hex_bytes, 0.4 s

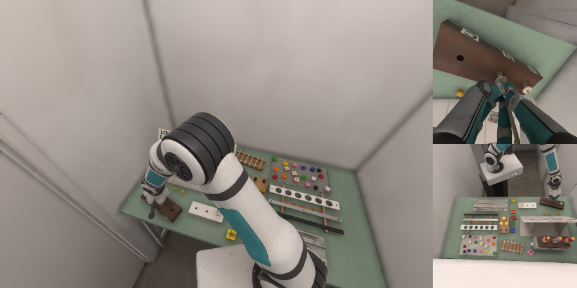R -278 790 406, -22 95 23, -55 -31 77, 1, tips 0 -7 146, 6 0 150, 2 8 151, -7 7 152, -10 -1 148. Base. Camera 877, 0 72 70, 100 0 0

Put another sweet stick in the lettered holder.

800800800800800800F988067B58268837DD82884A89583377687D82C76B7E683E800800800
